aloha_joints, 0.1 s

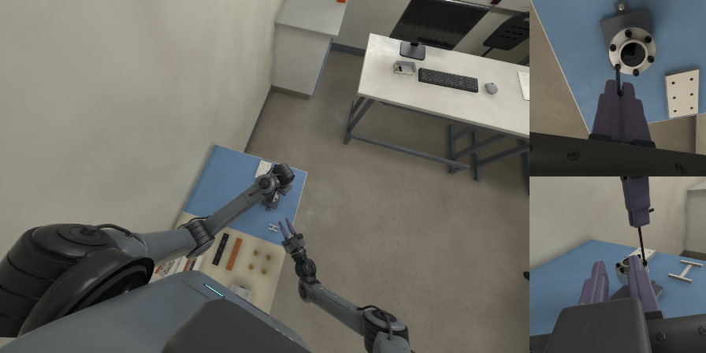R joints 21 25 -117 64 68 18 55, 309 -20 181, 61 79 0, 79 -61 0, 24. L joints 6 -3 -23 86 -6 -93 14, 430 70 193, 0 0 -100, 25 97 0, 4. Torso joints 728. Base. Camera 207 25 1013, 29 16 -94, 47 -88 0
[0.097, -0.046, -0.400, 1.508, -0.099, -1.620, 0.253, 0.05, 0.369, 0.431, -2.050, 1.123, 1.189, 0.317, 0.965, 0.25, 0.728, 0.000, 0.000, 0.000]

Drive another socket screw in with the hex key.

[0.101, -0.042, -0.452, 1.506, 0.120, -1.617, 0.540, 0.00, 0.369, 0.431, -2.050, 1.123, 1.189, 0.317, 0.965, 0.25, 0.728, 0.000, 0.000, 0.000]
